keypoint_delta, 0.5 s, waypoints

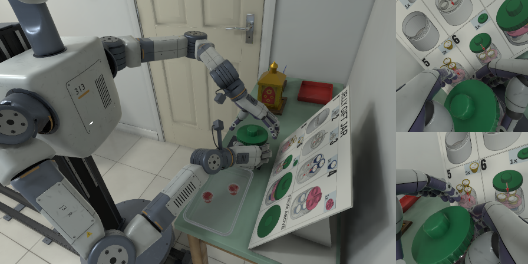R 142 555 616, 27 47 84, 95 0 -31, 90, tips 14 -7 124, 21 97 125, 5 97 126, -12 93 121, -27 93 108. L 147 517 638, 0 100 -1, -92 0 38, 96, tips 15 26 115, 21 -120 115, 4 -120 117, -12 -121 113, -28 -116 93. Base. Camera 602, -5 61 79, 100 8 0

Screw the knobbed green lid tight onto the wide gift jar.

R500501500514500496486499505t500538501i500475501m500490500r500497500l500501500 L498451501507501500498500501t500500500i500500500m500500499r500500500l500499499 B500500500
